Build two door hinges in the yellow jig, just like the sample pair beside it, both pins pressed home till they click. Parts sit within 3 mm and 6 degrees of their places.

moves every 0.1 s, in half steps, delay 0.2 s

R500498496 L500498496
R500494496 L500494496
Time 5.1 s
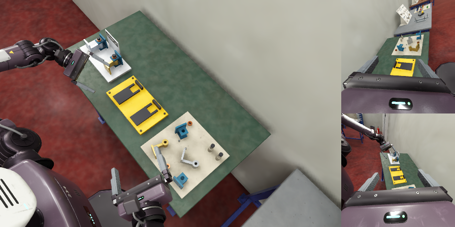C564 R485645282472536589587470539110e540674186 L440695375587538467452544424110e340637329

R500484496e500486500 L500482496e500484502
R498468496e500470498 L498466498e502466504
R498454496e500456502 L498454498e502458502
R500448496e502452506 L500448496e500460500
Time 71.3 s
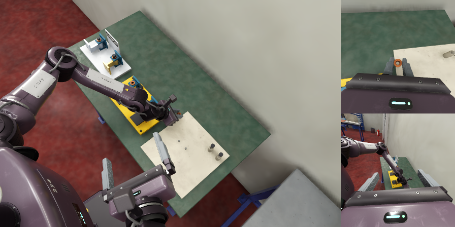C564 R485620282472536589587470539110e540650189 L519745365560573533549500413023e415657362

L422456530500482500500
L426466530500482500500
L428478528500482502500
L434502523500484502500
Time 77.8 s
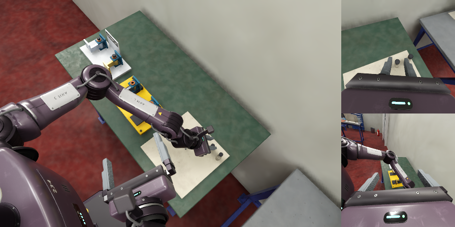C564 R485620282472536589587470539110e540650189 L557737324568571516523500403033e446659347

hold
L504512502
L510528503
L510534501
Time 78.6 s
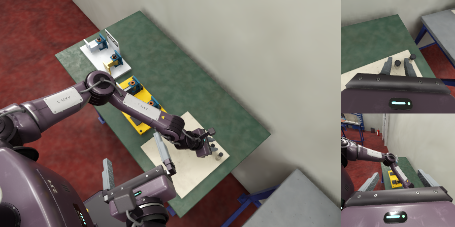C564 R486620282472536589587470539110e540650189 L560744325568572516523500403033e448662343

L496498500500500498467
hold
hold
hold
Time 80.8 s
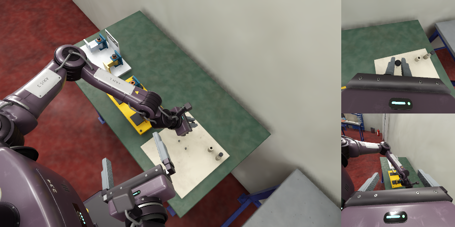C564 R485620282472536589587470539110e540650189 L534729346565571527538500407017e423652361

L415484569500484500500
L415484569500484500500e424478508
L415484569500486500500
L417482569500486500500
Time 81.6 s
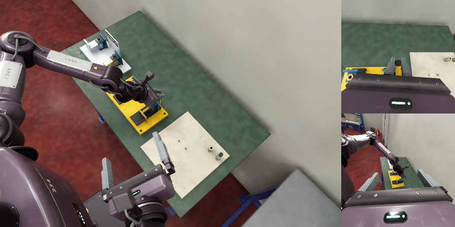C564 R485620282472536589587470539110e540650189 L497722378557571541559499419017e386644365

L430486556500488500500
L440490549500488500500
L443494545500488500500
L445498543500490500500
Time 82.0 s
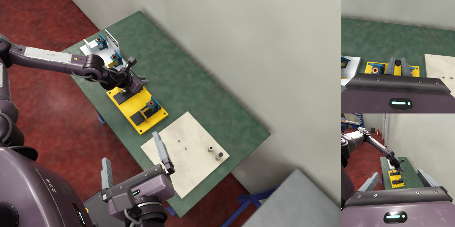C564 R485620282472536589587470539110e540650189 L482719391553571546566500425017e371642360

L447510540502490500500
L451520538502492500500
L466530525500494500500
L483534509
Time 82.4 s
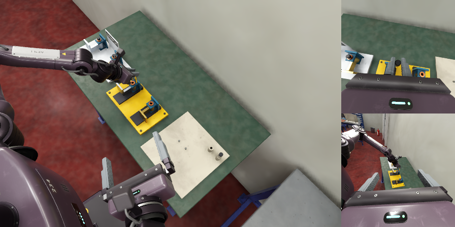C564 R485620282472536589587470539110e540650189 L468719402549571551573500431017e363641357

L496520500
hold
L500498496
hold
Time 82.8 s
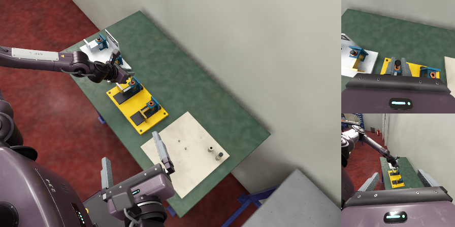C564 R485620282472536589587470539110e540650189 L464726406547571552574500433017e363641356

hold
L498504498
L498510498
L500514496
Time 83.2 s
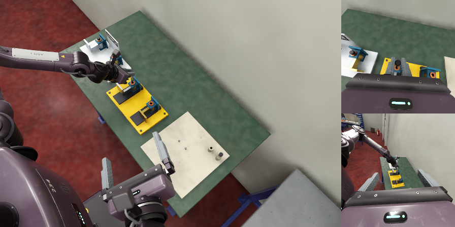C564 R485620282472536589587470539110e540650189 L464726406547571552574500433017e363641356

L500512498
L500506498
hold
hold
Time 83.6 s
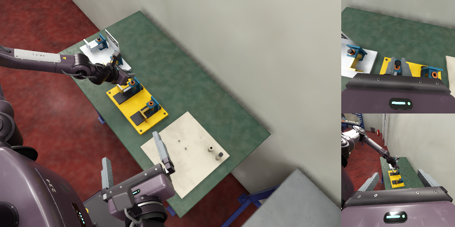C564 R485620282472536589587470539110e540650189 L464729406547571552574500433017e364642357

hold
hold
L500496496
L502496494
hold
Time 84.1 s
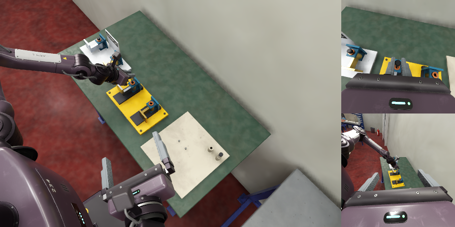C564 R485620282472536589587470539110e540650189 L464729406547571552574500433017e364642357

hold
hold
L500510496
L500524496
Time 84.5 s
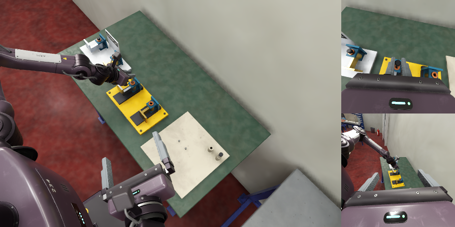C564 R485620282472536589587470539110e540650189 L464729406547571552574500433017e364642357

L500528496
L498524496
L498524496
L498526496
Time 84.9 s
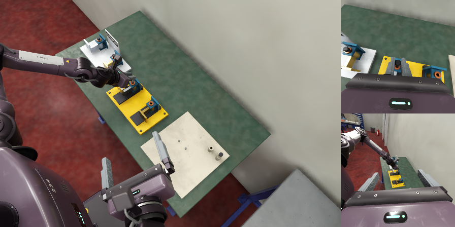C564 R485620282472536589587470539110e540650189 L464733406547571553575500433017e366643358

L498528496
L496534494e521502510
L496534496e521504508
L498530496
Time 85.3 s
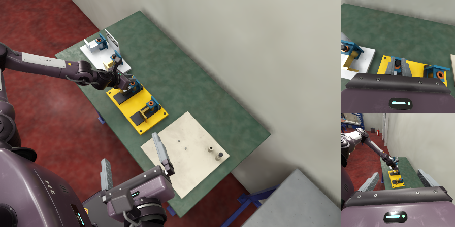C564 R485620281472536589587470539110e540650189 L464737406548570553575500433017e368644359

L496528494
L496526494
L498524496
L498520496
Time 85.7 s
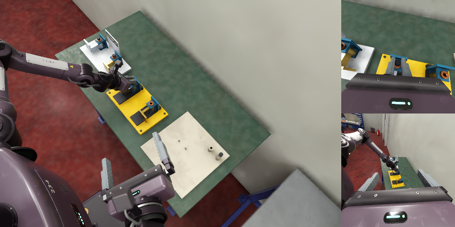C564 R485620282472536589587470539110e540650188 L464741406548570553575500434017e370645360

hold
hold
L498506496
L498496496
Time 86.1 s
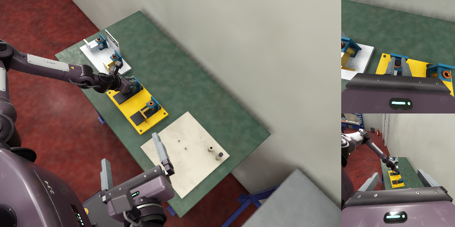C564 R485620282472536589587470539110e540650188 L464743406548570553575500433017e371646360

hold
hold
hold
hold
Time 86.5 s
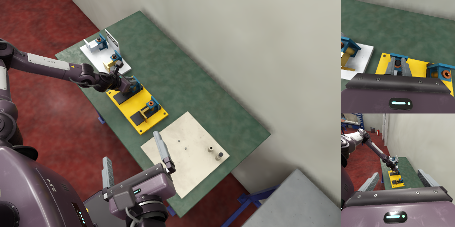C564 R485620282472536589587470539110e540650188 L464743406547571552574500433017e370645360

L500494496
L500494496502500500510
hold
L500496496500500500500
hold
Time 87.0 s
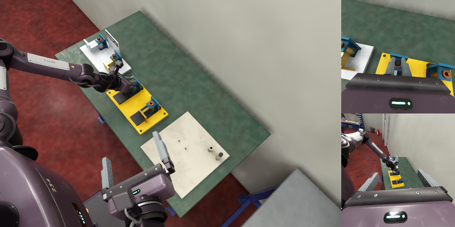C564 R485620282472536589587470539110e540650189 L464743406547571552574500433017e370645360

L498496496
hold
L498496498
L498482496
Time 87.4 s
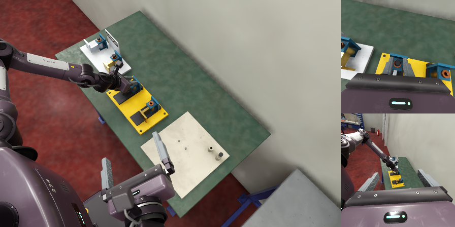C564 R485620282472536589587470539110e540650188 L464742405547571553574500433027e370645360

L499468492
L509470483500502500500
L520480474500504500504
L541486459500508500500
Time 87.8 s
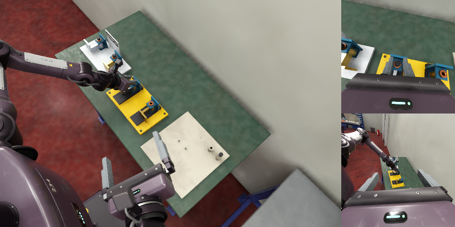C564 R485620282472536589587470539110e540650188 L464739405547571552574500433027e368644359

L560490445500512500500
L573492434500514500500
L578492425500514500500
L580490421500514500500e562508519
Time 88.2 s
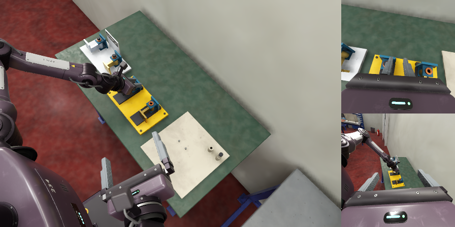C564 R485620282472536589587470539110e540650188 L470736399550571550571500430028e371645360

L580490421500514500500
L580490423500516500500
L578492423500516500500
L578492423500516500500
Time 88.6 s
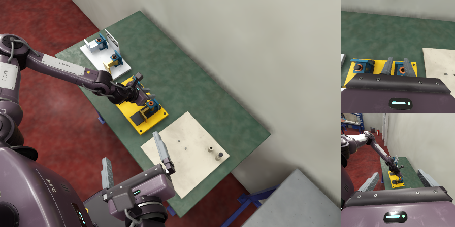C564 R485620282472536589587470539110e540650189 L490734381555571544562500422031e384647364

L580490423500516500500
L578490423500514500500e584506499
L578490423500514500500e588506493
L578490425500516500500
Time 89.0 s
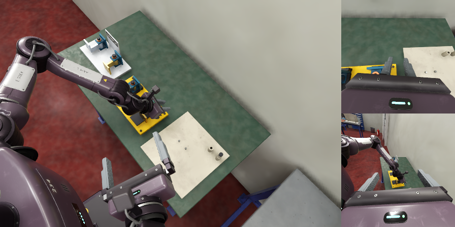C564 R485620282472536589587470539110e540650189 L508732365560571537552500415031e399650365

L580490423500516500500
L578490423500516500500
L576490424500516500500
L576492426500514500500
